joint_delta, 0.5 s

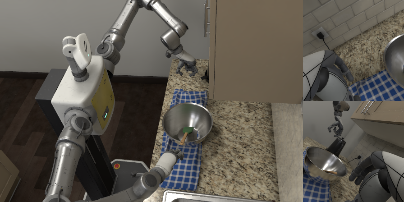R joints 53 99 -81 131 5 17 65, 476 -230 220, 20 43 -88, 36 80 47, 42, tips 14 22 134, 25 79 136, 6 80 135, -12 80 131. L joints 99 96 -99 126 -98 54 -120, 475 296 234, -15 -13 -98, -99 -5 16, 20, tips 16 -25 122, 17 -75 124, 7 -47 80, -11 -43 71. Torso joints 821. Camera 660 -922 1409, -21 64 -74, 98 18 -13

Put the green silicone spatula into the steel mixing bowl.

R501499499500499499502501t500500500i500499500m501500500r500500500 L492521498487519504454501t501501500i500500500m500500500r500500499
